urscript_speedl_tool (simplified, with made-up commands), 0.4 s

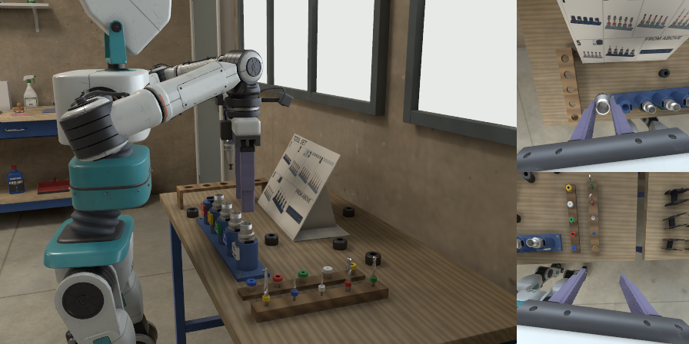R -30 289 956, 0 100 0, 15 0 -99, 80. L -102 305 1723, 1 100 1, 37 1 -93, 32. Base. Camera 580, 0 24 97, 100 1 0

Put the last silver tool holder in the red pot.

right: speedl(in_tool([0.000, 0.000, 0.000, 0.00, 0.00, 0.00]), a=5)
right: rq_move(95)
left: speedl(in_tool([-0.163, 0.150, 0.047, -0.01, 0.00, -0.16]), a=5)
left: rq_move(212)
set_base([0.000, 0.000, 0.000])
